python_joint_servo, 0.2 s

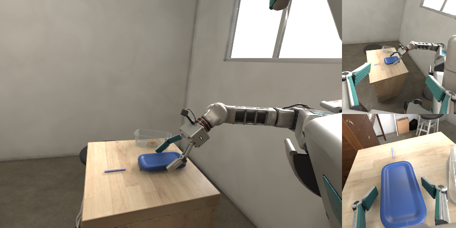R joints 142 97 -119 126 -90 49 -36, 581 -374 25, 54 53 -65, 71 -71 0, 120. L joints 138 40 -46 123 -91 82 5, 409 19 420, 25 -83 -50, -96 -27 -2, 144. Torso joints 117. Camera 339 196 355, 36 -90 -25, -91 -40 10
right.servo_j([2.475, 1.690, -2.070, 2.194, -1.571, 0.857, -0.631])
right.gripper.move(0.120)
left.servo_j([2.405, 0.689, -0.799, 2.154, -1.592, 1.435, 0.095])
left.gripper.move(0.144)
torso.move(0.117)

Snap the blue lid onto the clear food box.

right.gripper.move(0.086)
